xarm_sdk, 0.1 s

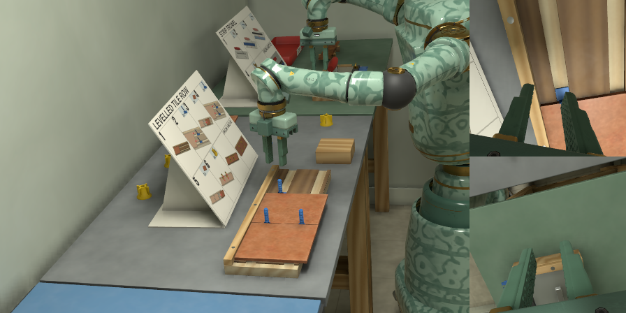R 400 -231 147, 0 0 -100, 97 -26 0, 26. L 575 399 102, 1 0 -100, -78 62 -1, 30. Base. Camera 602 2054 799, 4 -92 -38, -99 0 -10
right.set_servo_cartesian([399.5, -231.4, 147.1, 179.8, -0.1, 75.2])
right.set_gripper_position(202)
left.set_servo_cartesian([575.4, 398.6, 101.5, -179.6, 0.3, -128.4])
left.set_gripper_position(232)
base.move(0.0, 0.0, 0.0)

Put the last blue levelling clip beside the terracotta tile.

right.set_servo_cartesian([399.6, -231.5, 147.0, 179.8, -0.1, 75.2])
left.set_servo_cartesian([575.8, 375.3, 104.9, -179.8, 0.0, -138.3])
